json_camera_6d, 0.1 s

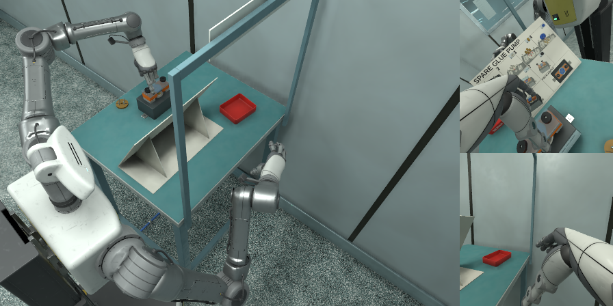R 114 18 1311, -24 -14 96, 64 -77 5, 104, tips 9 -10 133, 25 112 135, 7 113 135, -11 113 131. L -335 -285 1506, -5 60 80, -57 -67 47, 68, tips 9 6 134, 19 -110 135, 6 -46 89, -11 -43 71. Base. Camera 1220, 5 -60 -80
{"right": {"position": [0.114, 0.018, 1.311], "rotation": [-0.732, -0.623, -0.274, 0.635, -0.770, 0.054], "gripper": 0.104, "thumb": [0.009, -0.010, 0.133], "index": [0.025, 0.112, 0.135], "middle": [0.007, 0.113, 0.135], "ring": [-0.011, 0.113, 0.131]}, "left": {"position": [-0.335, -0.285, 1.506], "rotation": [-0.820, 0.437, -0.371, -0.571, -0.674, 0.469], "gripper": 0.068, "thumb": [0.009, 0.006, 0.134], "index": [0.019, -0.110, 0.135], "middle": [0.006, -0.046, 0.089], "ring": [-0.011, -0.043, 0.071]}, "base": [0.000, 0.000, 0.000]}

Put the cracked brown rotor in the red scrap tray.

{"right": {"position": [0.115, 0.018, 1.311], "rotation": [-0.732, -0.623, -0.274, 0.635, -0.770, 0.054], "gripper": 0.104, "thumb": [0.009, -0.010, 0.133], "index": [0.025, 0.112, 0.135], "middle": [0.007, 0.113, 0.135], "ring": [-0.011, 0.113, 0.131]}, "left": {"position": [-0.335, -0.285, 1.506], "rotation": [-0.820, 0.436, -0.371, -0.571, -0.674, 0.469], "gripper": 0.072, "thumb": [0.009, 0.010, 0.133], "index": [0.016, -0.113, 0.134], "middle": [0.007, -0.046, 0.082], "ring": [-0.011, -0.044, 0.071]}, "base": [0.000, 0.000, 0.000]}
